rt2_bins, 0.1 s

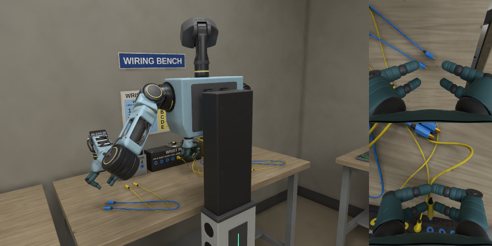R 364 -151 73, -8 -1 -100, -28 96 1, 0, tips 19 -4 109, 19 7 109, -19 12 107, -19 -12 107. L 245 392 103, -8 0 -100, 0 100 0, 34, tips 19 25 110, 19 -25 110, -19 -25 110, -19 25 109. Base. Camera -791 663 574, 81 -55 -19, -56 -83 -3

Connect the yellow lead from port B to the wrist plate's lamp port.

0 131 108 128 128 128 120 255 128 128 128 128 128 128 128 128 128 128 128 128 128 128 128 128 128 128 177 128 128 128 128 128 128 128 128 128 128 128 128 128 128 128
